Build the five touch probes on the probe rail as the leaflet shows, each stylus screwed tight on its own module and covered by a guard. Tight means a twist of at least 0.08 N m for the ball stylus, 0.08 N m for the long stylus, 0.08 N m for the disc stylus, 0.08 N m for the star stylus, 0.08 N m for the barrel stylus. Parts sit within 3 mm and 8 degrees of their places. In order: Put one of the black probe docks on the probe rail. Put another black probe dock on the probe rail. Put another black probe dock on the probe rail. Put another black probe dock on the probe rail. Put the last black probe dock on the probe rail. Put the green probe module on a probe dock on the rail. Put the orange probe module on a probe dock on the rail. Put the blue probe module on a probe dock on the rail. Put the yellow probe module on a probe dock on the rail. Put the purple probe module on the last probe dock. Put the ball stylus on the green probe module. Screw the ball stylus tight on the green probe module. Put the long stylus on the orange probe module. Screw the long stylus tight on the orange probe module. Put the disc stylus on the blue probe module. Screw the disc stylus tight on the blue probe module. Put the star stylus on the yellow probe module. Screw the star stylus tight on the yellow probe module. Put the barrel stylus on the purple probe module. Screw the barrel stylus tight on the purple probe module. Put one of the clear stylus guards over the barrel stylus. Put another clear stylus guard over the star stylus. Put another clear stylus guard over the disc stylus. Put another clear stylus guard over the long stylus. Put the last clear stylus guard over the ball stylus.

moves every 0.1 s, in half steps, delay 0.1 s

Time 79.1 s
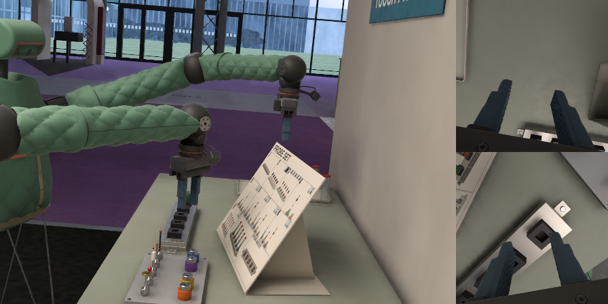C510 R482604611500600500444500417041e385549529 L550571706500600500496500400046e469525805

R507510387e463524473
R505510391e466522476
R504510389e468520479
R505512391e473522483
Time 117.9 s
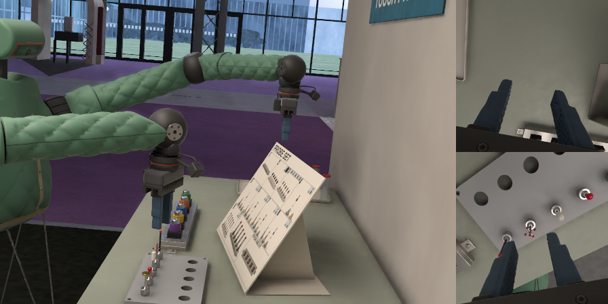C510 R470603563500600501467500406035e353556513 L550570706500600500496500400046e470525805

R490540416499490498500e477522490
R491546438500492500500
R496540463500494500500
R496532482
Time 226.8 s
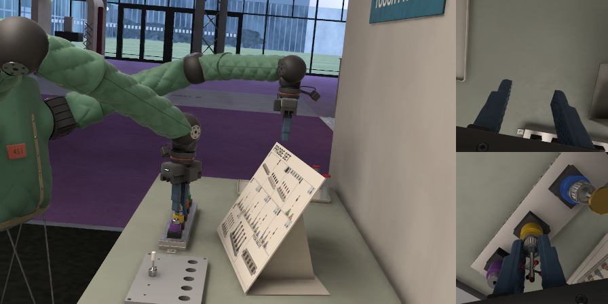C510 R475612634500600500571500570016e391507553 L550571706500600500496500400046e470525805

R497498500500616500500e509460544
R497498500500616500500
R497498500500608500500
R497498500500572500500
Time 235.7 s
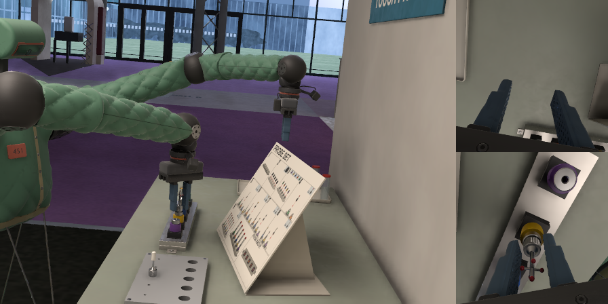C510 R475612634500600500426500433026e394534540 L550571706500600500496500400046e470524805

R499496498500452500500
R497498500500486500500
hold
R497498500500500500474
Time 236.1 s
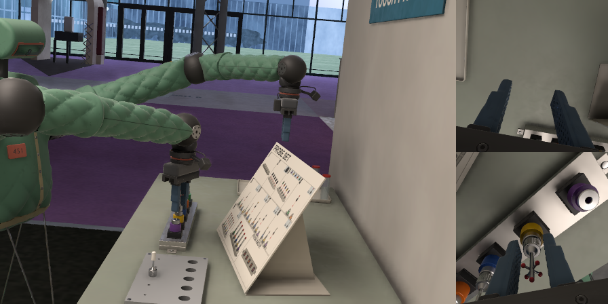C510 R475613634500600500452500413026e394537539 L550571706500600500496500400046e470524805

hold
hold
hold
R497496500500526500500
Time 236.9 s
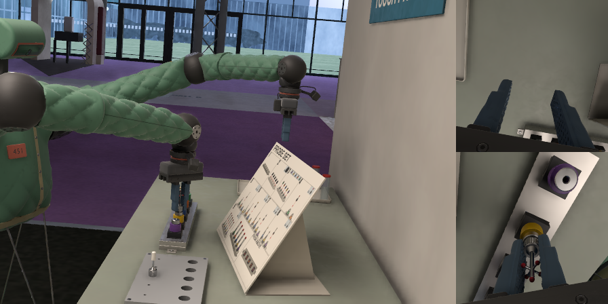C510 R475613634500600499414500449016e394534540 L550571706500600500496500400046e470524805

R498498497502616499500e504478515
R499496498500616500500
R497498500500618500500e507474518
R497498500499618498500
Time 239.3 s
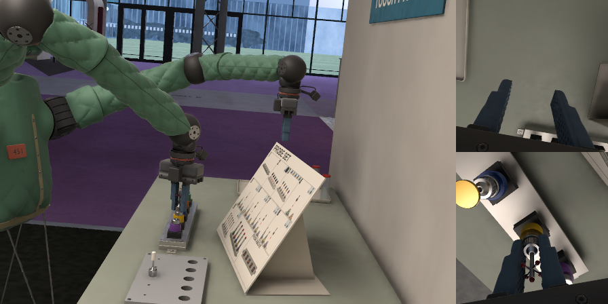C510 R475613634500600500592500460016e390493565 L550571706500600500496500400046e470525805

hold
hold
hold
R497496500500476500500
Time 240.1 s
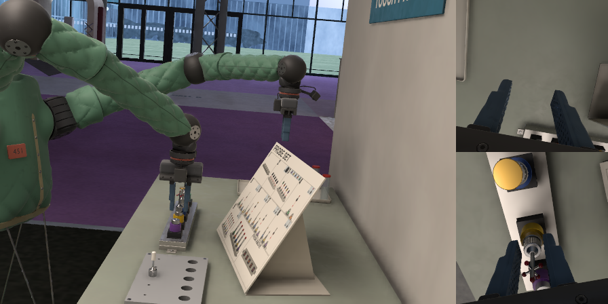C510 R475613634500600500600500509026e390498560 L550571706500600500496500400046e470524805

R497498500500388500500
R497498500500388500500e516556472
R497498500500388500500
R497498500500390500500
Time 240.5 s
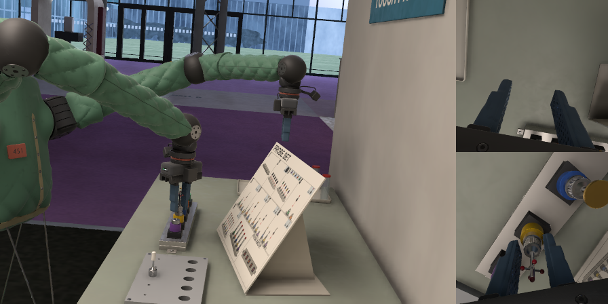C510 R475613634500600500562500579026e391508552 L550571706500600500496500400046e470524805

R497498500500390500500e515550480
R497498500500390500500
R497496500500388500500e513544484
R499498498500386500500
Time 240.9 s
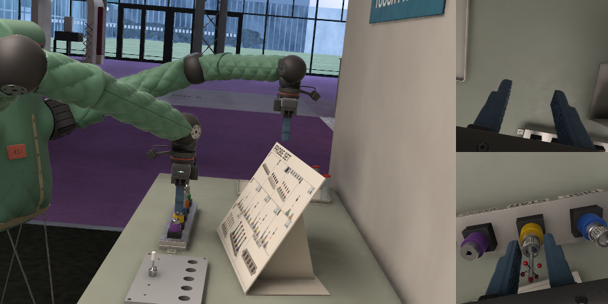C510 R475613634500600499487501599026e392517548 L550571706500600500496500400046e470525805

R497498500500388500500e514544486
R497498500500390500500
R497496500500388500500e511540488
R498498497501412502500
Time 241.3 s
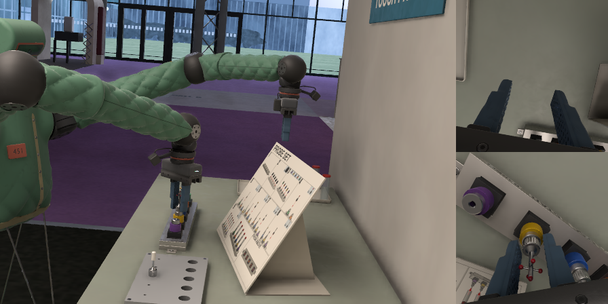C510 R475612634500600499420501560026e393524544 L550571706500600500496500400046e470524805

R499498498500454500500
R497498500
hold
R497496500500502500474
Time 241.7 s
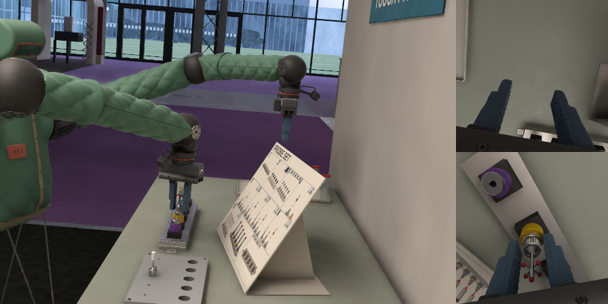C510 R475613634500600499406501533026e393528542 L550571706500600500496500400046e469525805

hold
hold
hold
R497498500502522499500
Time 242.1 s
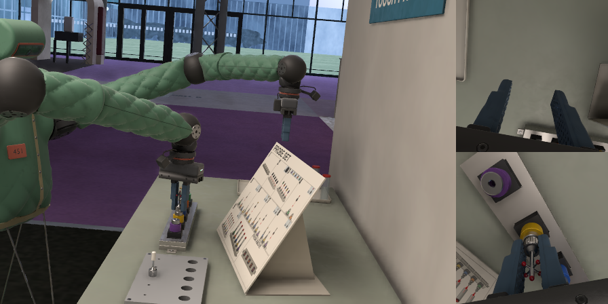C510 R475612634500600499406500533016e393527543 L550571706500600500496500400046e469525805

R497498500502562499500e506488511
R497498500500592500500
R497498500500602500500
R497498500500604500500e508482517
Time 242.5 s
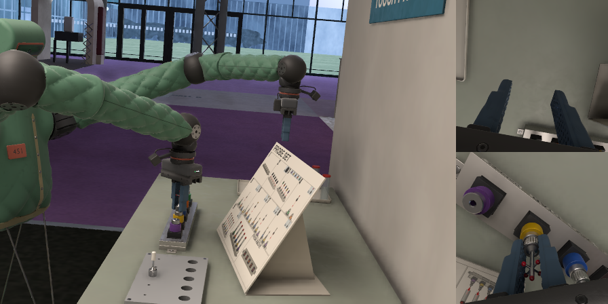C510 R475612634500600499431500572016e393524544 L550571706500600500496500400046e470524805

R498498497502606499500e505474519
R499498498502606499500
R497498500499604498500
R497498500499604498500e508472527
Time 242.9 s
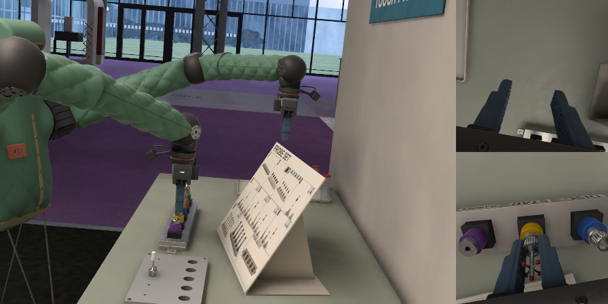C510 R475612634500600500500500600016e392518547 L550571707500600500496500400046e470524805

R497500500500606500500
R497500500500606500500e507470528
R497500500500606500500
R497500500500582500500
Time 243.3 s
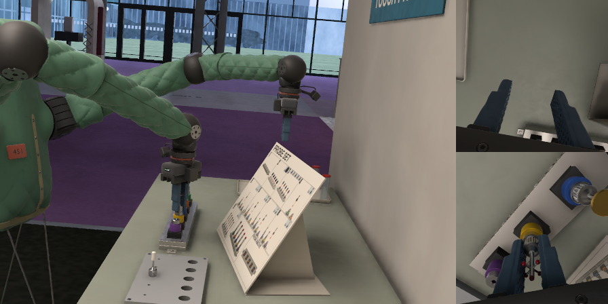C510 R475612634500600500568500573016e391510552 L550571706500600500496500400046e470525805

R498500497500542500500
hold
hold
R499498498499502498518
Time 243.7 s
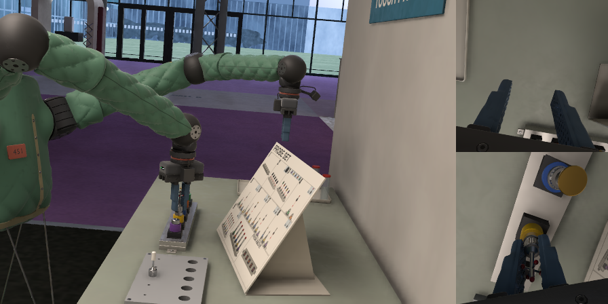C510 R475613634500600500586500552016e391506554 L550571707500600500496500400046e470525805

hold
hold
R497498500500500500500
R497496500500498500500
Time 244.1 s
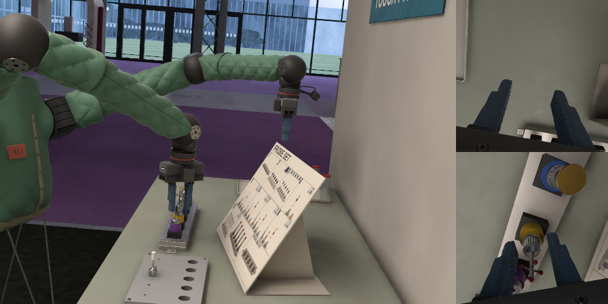C510 R476613634500600500586500551034e391506554 L550571706500600500496500400046e470525805

R496484498500494500500
R496468498500488500500
R497442500500476500500e496496498
R499424498500462500500e491494495
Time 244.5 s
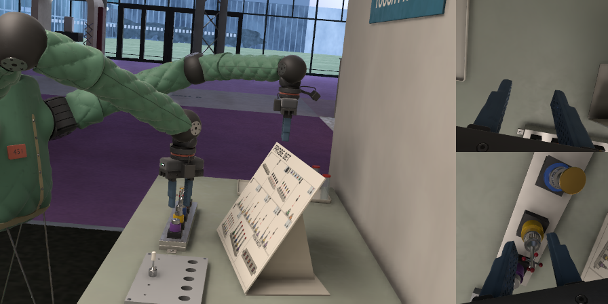C510 R475609634500600500582500557034e390505554 L550571706500600500496500400046e470525805

R499422496499448498500e491502489
R497434487500438500500e491516479
R494456461500432500500e485530466
R491474431500430500500e475542449
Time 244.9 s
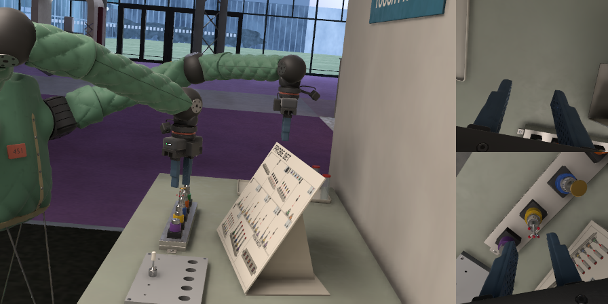C510 R475594633500600499555500584034e386504551 L550571707500600500496500400046e470524805

R489486406500428500500e464550439
R488492395500428500500e459556436
R487498390500428500500e457558440
R487504388500426500500e457558442
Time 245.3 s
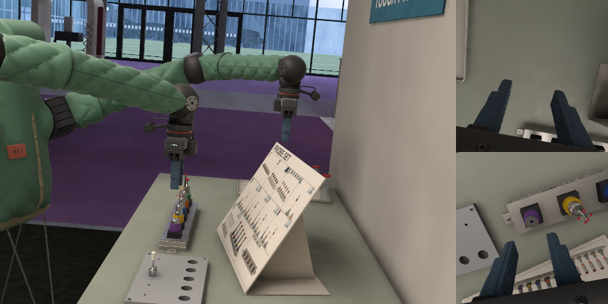C510 R473592613501600500506500600034e376512538 L550571706500600500496500400046e470524805

R488508389500428500500e459556448
R488512389498430501500e461554454
R488518389498428501500e461554457
R489520393499428498500e463550463
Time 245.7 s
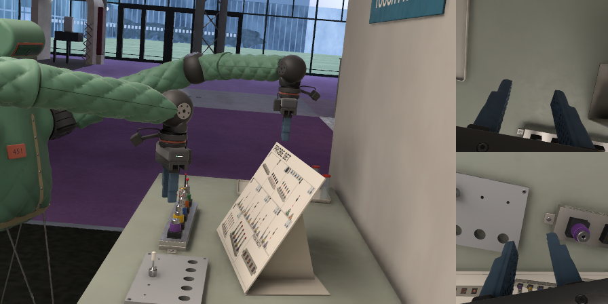C510 R471595590500600500456500590034e364523526 L550571706500600500496500400046e470525805

R488526392499426498500
R488532395500428500500
R490544401498430501500
R491554412498434501500e484546480
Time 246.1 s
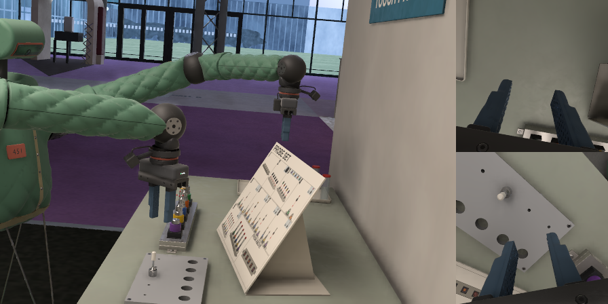C510 R469601568500600500417500555034e353533518 L550570706500600500496500400046e470525805

R493558437499444498500e492538486
R494554461499456498500
R496544482498470501500
R499526496500482500500
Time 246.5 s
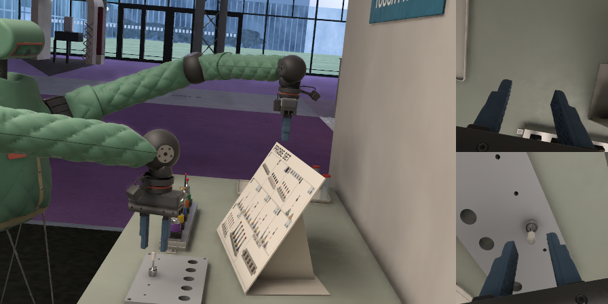C510 R468613555501600500402500521034e348542514 L550570706500600500496500400046e470525805

R500510503499492498500
hold
hold
hold
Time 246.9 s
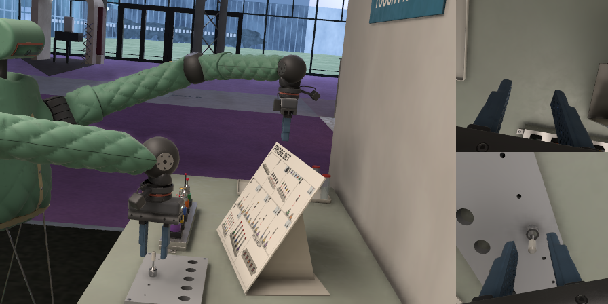C510 R468616555501600500401501516034e348544514 L550570706500600500496500400046e470525805

R498514501501500502500
R500530503
R498544504
R497542502
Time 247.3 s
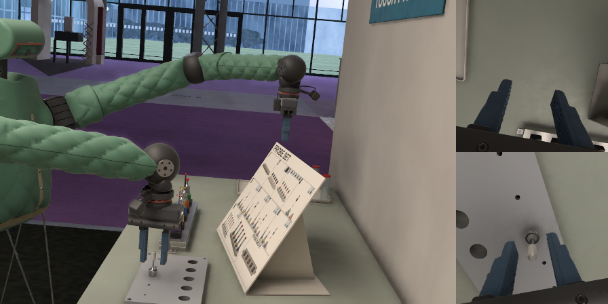C510 R468620555500600500401500516034e349545514 L550571706500600500496500400046e470525805

R497530502e521512504
R498512501500500500466e519504505
R498502501e521500507
Re517504505
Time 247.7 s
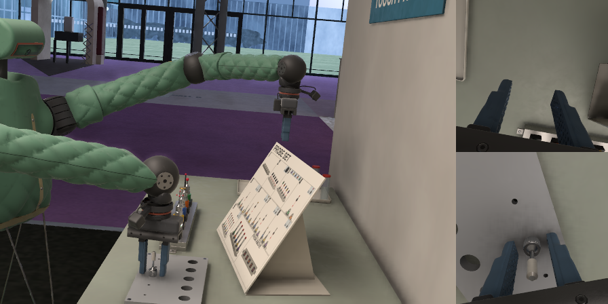C510 R468626555500600500401500516034e350547513 L550570706500600500496500400046e470524805

hold
hold
hold
R498494501
R498488501
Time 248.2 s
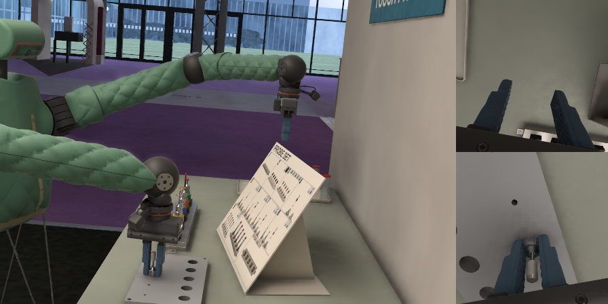C510 R468627555500600500401500516016e350547513 L550570706500600500496500400046e470525805

R498480504
R498468507500496500500
R500454513500488500500
R502448532500474500500
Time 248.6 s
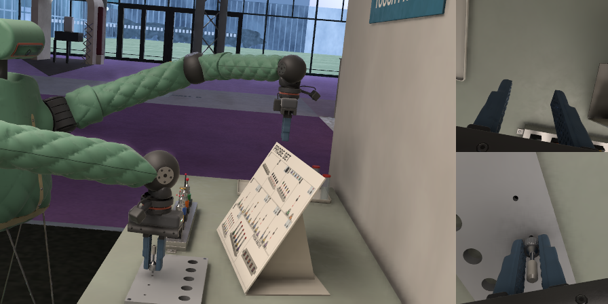C510 R468622556500600500401500514016e350546514 L550570706500600500496500400046e470525805

R504448550500460500500e532480515
R505454565500444500500e539480517
R506462572500434500500e546486519
R507472579500428500500e552492520
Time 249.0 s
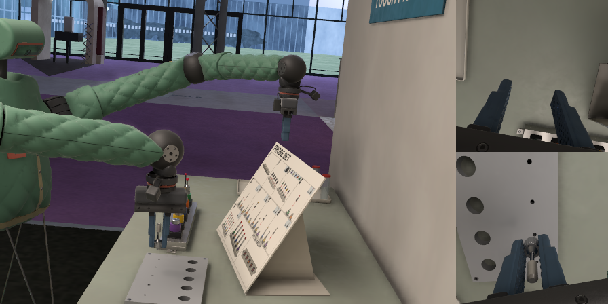C510 R469613566500600500402500481016e353542515 L550570706500600500496500400046e470525805

R505478580500428500500e553494522
R506482582500428500500e558494525
R506484582500428500500e558498525
R508486583500428500500e560500527
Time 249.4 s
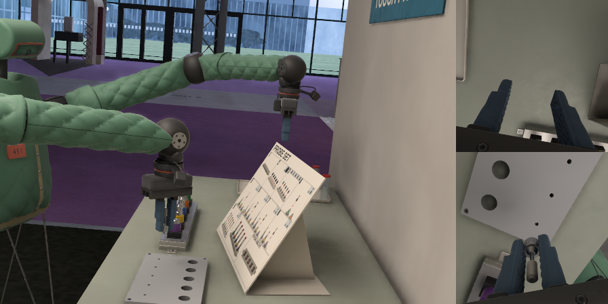C510 R471609583500600500424500435016e361539519 L550571706500600500496500400046e470525805

R508488583502428499500e561502528
R506492582503428500500e561506528
R506494582500426500500e562504530
R505496573500430500500e556506529
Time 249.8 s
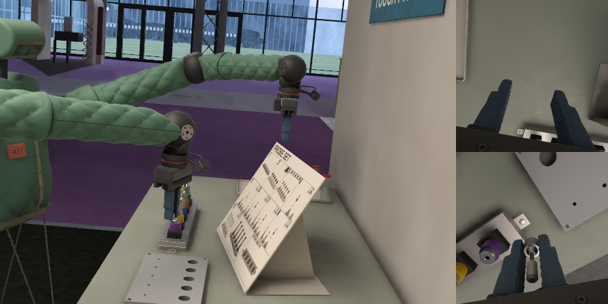C510 R473607600500600500467500406016e371538524 L550570706500600500496500400046e470524805

R505496567502430499500e552510527
R504498553502438499500e544512524
R502498542500448500500e539510520
R500496528500462500500
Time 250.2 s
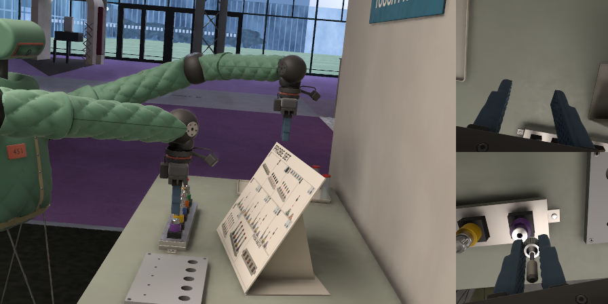C510 R475607613500600500514500401016e380538529 L550571706500600500496500400046e470525805

R498496517500476500500
R498498507
R498498501500496500500
hold
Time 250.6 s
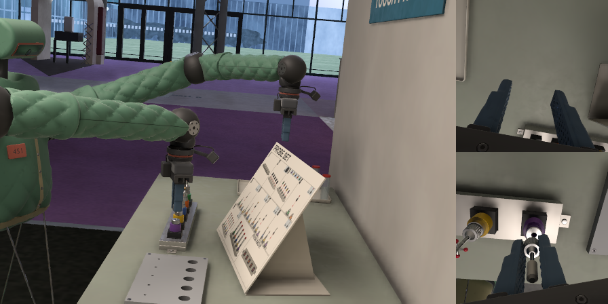C510 R475607616500600500529500404016e383539530 L550571706500600500496500400046e470524805

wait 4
R498498497
hold
R496498498
hold
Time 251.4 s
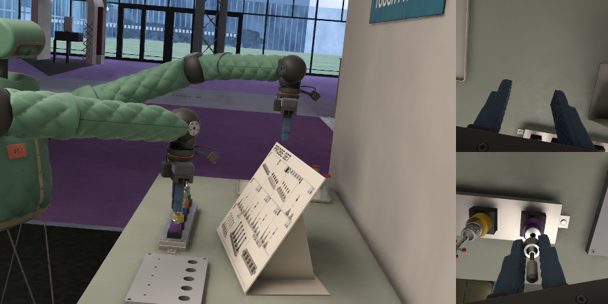C510 R475607616500600500529500404016e383539530 L550571706500600500496500400046e470524805

hold
R499496498502492499500
R498496497502482499500
R496496498500478500500
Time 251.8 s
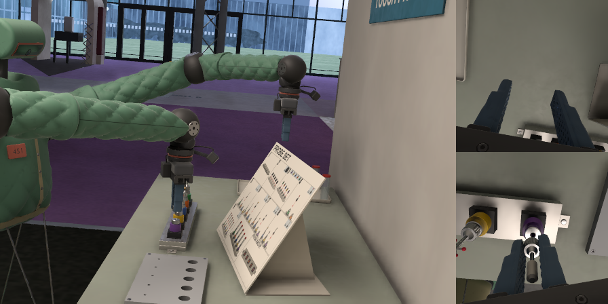C510 R475607616500600500531500405016e382539530 L550571706500600500496500400046e470524805

R496498498499480498500
R497508500499486498500
R499516498
R497518500e511510504
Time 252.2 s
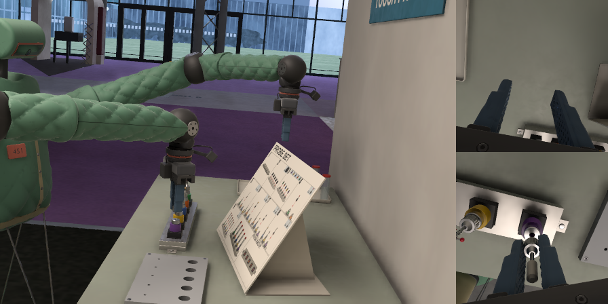C510 R475608616500600500544500410016e382541529 L550571706500600500496500400046e470524805

R497514500
R497508500
R497506500500508500500
R497504500500544500500
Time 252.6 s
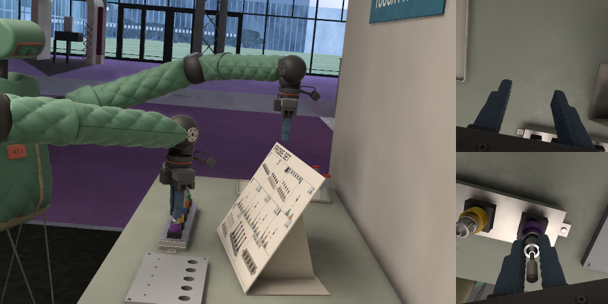C510 R475611616500600500544500410016e383542529 L550571706500600500496500400046e469525805

R497500500502584499500e508494507
R499498498502604499500
R497500500501610502500e506486508
R497500500501608502500
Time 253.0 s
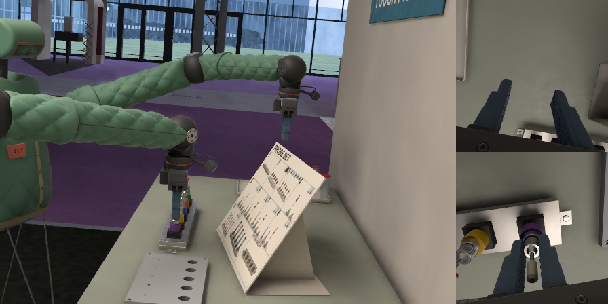C510 R475612616501600500496500400016e383540530 L550571706500600500496500400046e470524805

R497498500500612500500e507486509
R497498500500610500500
R497500500500612500500e509484511
R497498500502608499500
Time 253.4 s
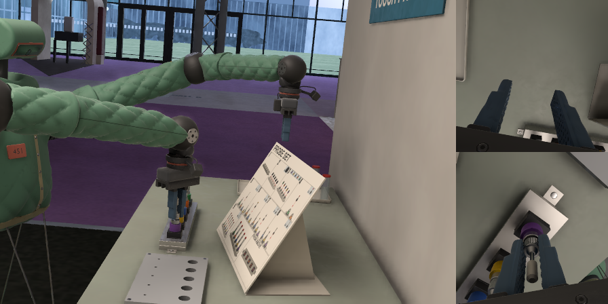C510 R475612616500600500426500433016e382535531 L550571706500600500496500400046e470524805

R497498500502608499500e507482512
R497500500500608500500
R497500500500610500500e510480515
R497498500502608499500
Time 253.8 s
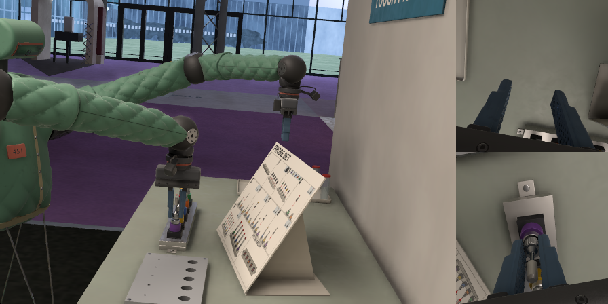C510 R475612616500600500400500505016e382530533 L550571706500600500496500400046e470525805

R497498500502610499500e508480514
R497500500500608500500
R497500500500612500500e511478517
R499498498500612500500
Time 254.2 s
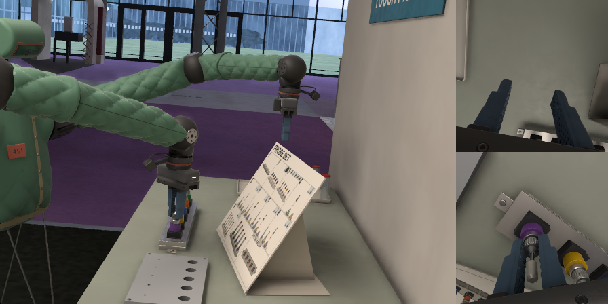C510 R475612616500600500433500574016e382525535 L550570706500600500496500400046e470524805

R499498498500612500500e509478518
R498500497500608500500e509474521
R496500498500608500500
R496498498500612500500e511472524
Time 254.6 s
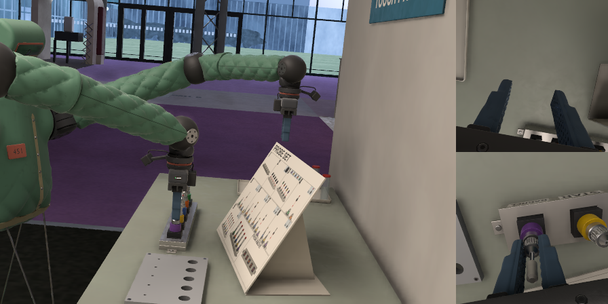C510 R475612616500600500505500600016e381518538 L550571707500600500496500400046e470525805

R497498500500610500500
R497500500500610500500e512468528
R496500498500610500500
R496500498500610500500e513466533
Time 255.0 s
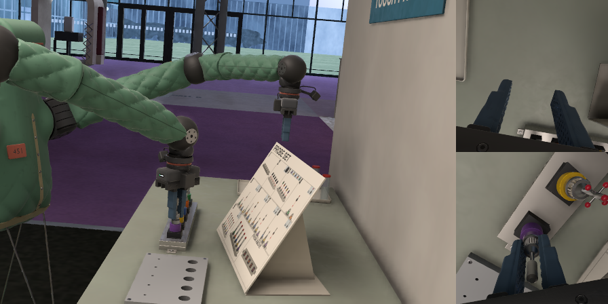C510 R475612616500600500575499566016e381511543 L550571706500600500496500400046e470524805

R498500497500610500500
R497500500501608502500
R496500498501602502500e516468539
R496498498500568500500
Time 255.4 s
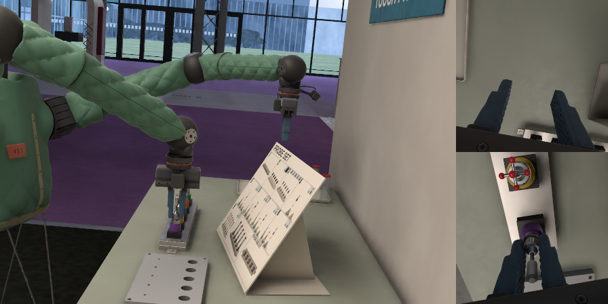C510 R475612616500600500600500494016e381502549 L550571707500600500496500400046e470524805

hold
R496500498500504500500
hold
R496500498500500500510
